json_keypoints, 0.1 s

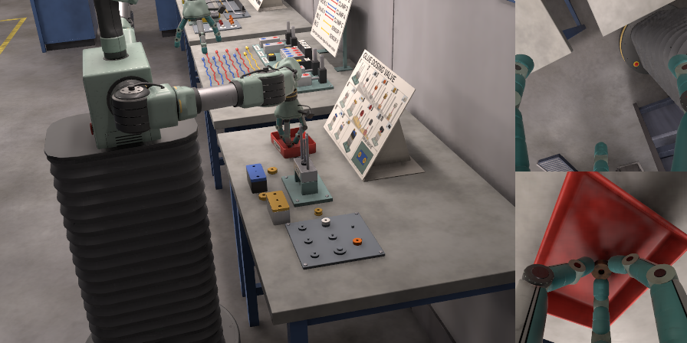R 531 97 25, 0 0 -100, -100 -3 0, 18, tips 0 -17 146, 16 8 146, -13 8 146. L 305 337 323, 0 0 -100, 0 -100 0, 142, tips 0 82 147, 71 -41 147, -71 -41 147. Base. Camera 21 -1684 864, 19 87 -45, 97 -25 -7
{"right": {"points": [530.8, 97.6, 144.9, 549.4, 98.0, 24.9, 511.9, 96.7, 24.9], "thumb": [0.0, -17.0, 146.1], "index": [15.8, 8.1, 146.1], "middle": [-13.4, 7.8, 145.6]}, "left": {"points": [304.8, 337.2, 443.3, 304.9, 255.8, 323.5, 304.5, 417.9, 323.0], "thumb": [0.0, 82.0, 146.6], "index": [71.1, -41.1, 146.5], "middle": [-71.1, -41.0, 146.5]}, "base": [0.0, 0.0, 0.000]}

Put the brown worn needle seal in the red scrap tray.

{"right": {"points": [530.7, 97.3, 139.4, 542.2, 97.4, 19.4, 519.4, 96.6, 19.4], "thumb": [0.0, -11.6, 143.8], "index": [8.2, 3.6, 142.4], "middle": [-6.9, 4.0, 142.6]}, "left": {"points": [304.5, 337.3, 443.3, 304.6, 256.0, 323.5, 304.2, 418.1, 323.1]}}
